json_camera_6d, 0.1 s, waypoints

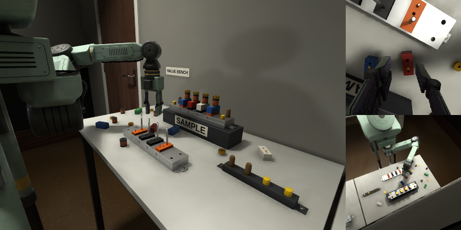R -87 -20 748, -1 95 30, -93 -13 36, 40. Base. Camera 1175, 1 -95 -32
{"arm": {"position": [-0.087, -0.020, 0.748], "rotation": [-0.379, 0.276, -0.883, -0.925, -0.128, 0.357], "gripper": 0.040}, "base": [0.000, 0.000, 0.000]}

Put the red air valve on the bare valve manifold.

{"arm": {"position": [-0.087, -0.002, 0.773], "rotation": [-0.314, 0.299, -0.901, -0.949, -0.111, 0.294], "gripper": 0.039}, "base": [-0.001, 0.000, 0.000]}
